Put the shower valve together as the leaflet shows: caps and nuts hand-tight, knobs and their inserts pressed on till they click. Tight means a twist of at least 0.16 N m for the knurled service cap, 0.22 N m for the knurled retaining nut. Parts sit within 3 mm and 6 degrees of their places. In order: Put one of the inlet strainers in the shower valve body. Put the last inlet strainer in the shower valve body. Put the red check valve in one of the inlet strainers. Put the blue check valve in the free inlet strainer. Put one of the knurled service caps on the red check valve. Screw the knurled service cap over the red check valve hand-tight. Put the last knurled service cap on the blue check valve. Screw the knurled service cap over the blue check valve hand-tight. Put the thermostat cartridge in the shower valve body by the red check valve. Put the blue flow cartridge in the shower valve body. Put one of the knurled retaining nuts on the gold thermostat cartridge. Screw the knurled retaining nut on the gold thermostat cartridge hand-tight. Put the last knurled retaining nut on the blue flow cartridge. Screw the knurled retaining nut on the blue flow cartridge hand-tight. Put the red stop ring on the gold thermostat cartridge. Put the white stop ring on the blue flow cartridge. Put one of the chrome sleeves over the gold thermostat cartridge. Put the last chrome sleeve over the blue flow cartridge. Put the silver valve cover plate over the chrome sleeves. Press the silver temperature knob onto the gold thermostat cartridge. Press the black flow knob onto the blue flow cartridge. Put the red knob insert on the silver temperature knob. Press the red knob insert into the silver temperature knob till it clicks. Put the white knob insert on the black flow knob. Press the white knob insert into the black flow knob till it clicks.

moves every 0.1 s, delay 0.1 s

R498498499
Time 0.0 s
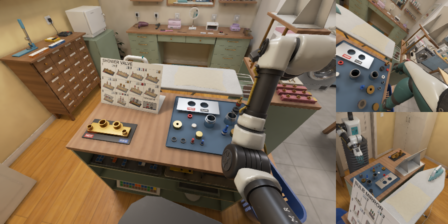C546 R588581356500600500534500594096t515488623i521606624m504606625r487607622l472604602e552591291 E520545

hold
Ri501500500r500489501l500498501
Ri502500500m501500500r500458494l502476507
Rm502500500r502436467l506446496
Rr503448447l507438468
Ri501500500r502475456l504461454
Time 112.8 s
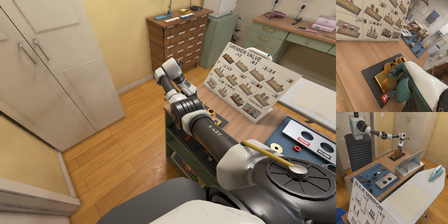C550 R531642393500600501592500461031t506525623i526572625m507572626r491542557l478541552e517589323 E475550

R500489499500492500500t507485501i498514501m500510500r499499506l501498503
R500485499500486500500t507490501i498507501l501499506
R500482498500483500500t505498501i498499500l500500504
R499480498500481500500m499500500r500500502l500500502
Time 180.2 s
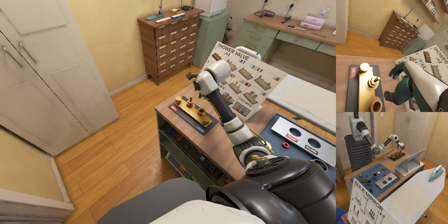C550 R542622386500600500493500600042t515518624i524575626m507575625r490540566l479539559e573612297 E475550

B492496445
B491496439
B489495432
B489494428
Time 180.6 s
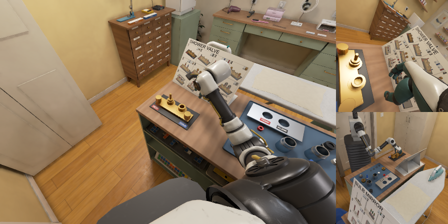C550 R542622386499600500493500600042t515518624i524575626m507575625r490540566l479539559e573612297 E475550

B488494422
R500498499 B488494421
B488494420
B488494419
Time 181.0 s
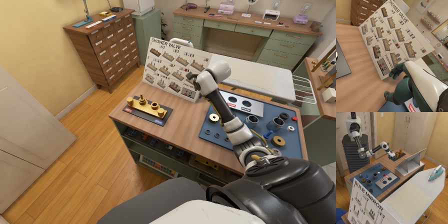C550 R542622386499600500493500600042t515518624i524575626m507575625r490540566l479539559e572612297 E475550

B488494420
B488494421
B488494425
B489495430
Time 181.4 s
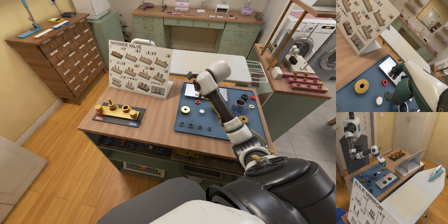C550 R542622386499600500493500600042t515518624i524575626m507575625r490540566l479539559e573612297 E475550

B490495436
B492496444
B493496450
B494497458
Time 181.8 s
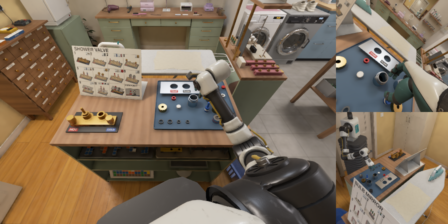C550 R542622386499600500493500600042t515518624i524575626m507575625r490540566l479539559e572612298 E475550

B495497468
B497498478
B498499488
hold
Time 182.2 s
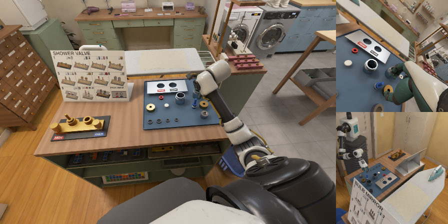C550 R542622386499600500493500600042t515518624i524575626m507575625r490540566l479539559e572612298 E475550

hold
hold
hold
hold
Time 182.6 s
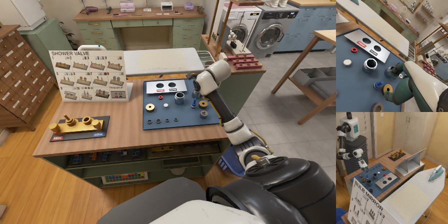C550 R542622386499600500493500600042t515518624i524575626m507575625r490540566l479539559e573612297 E475550

hold
R494500503500498500500t500501500
R489502508500497500500
R488510509500497499500
R491517507500497499500
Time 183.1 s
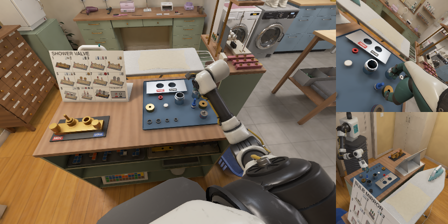C550 R539623389499600500490500600042t515519624i524575626m507575625r490540566l479539559e567614299 E475550

R495519503
R499515500
R500509499
hold
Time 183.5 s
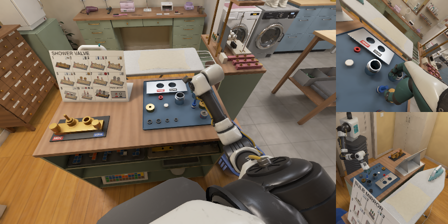C550 R538630390500600500488500599041t515519624i524575626m507575625r490540566l479539559e565616297 E475550

hold
hold
R502506499501500500500
R506514498
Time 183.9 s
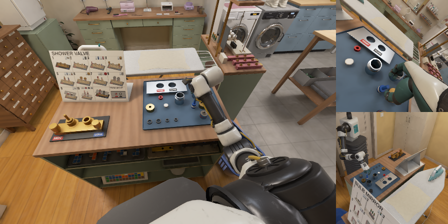C550 R539633390500600500488500599041t515519624i524575626m507575625r490540566l479539559e565616297 E475550

R506522498
R503525499
R500527499
R499526499
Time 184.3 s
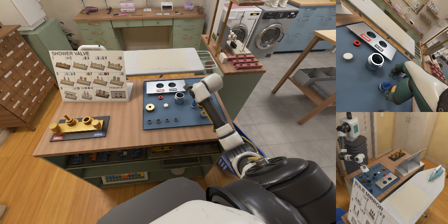C550 R540642390500600500488500599041t515519624i524575626m507575625r490540566l479539559e566618293 E475550

R499520499
R499513499
hold
R500501499
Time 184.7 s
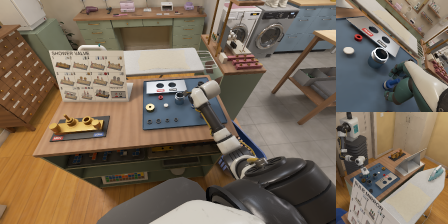C550 R540648390500600500488500599041t515519624i524575626m507575625r490540566l479539559e565620291 E475550

hold
Rt500505500i500495500m500495500
R499498499
Ri500494500m500495500
Rt500504500i500494500m500495500
